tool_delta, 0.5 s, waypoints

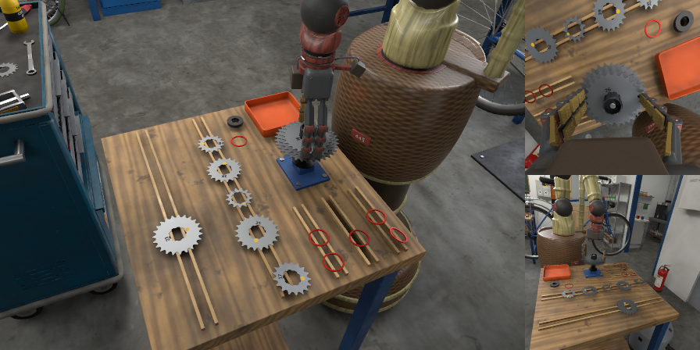R 113 557 678, 0 100 0, -7 0 100, 107. Base. Camera 668, 2 71 70, 100 -3 0

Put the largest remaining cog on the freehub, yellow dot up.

R500500499500500500510
